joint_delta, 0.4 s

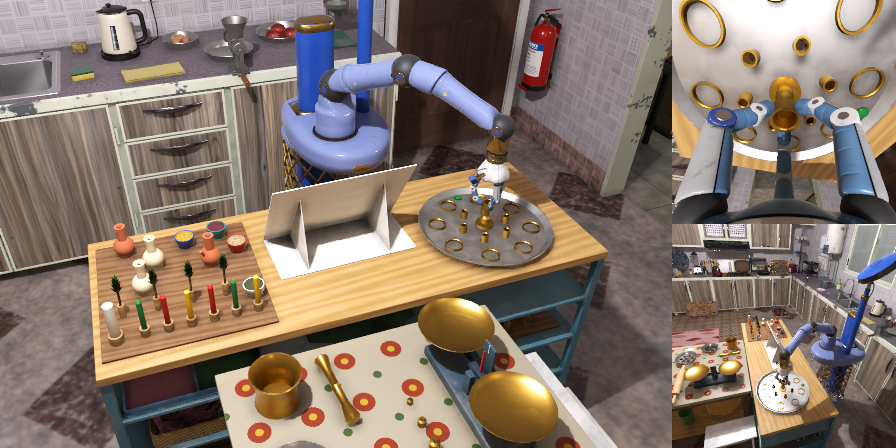R joints -23 59 13 55 -13 68 -133, 599 301 97, 0 -1 -100, -98 21 0, 29, tips 0 -20 146, 20 11 146, -21 12 146. Torso joints 593. Base. Camera 1938 -662 1176, -76 27 -59, 33 94 0

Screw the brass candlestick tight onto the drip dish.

R458494402499594498875485t500512495i484492493m516492493 B500500500
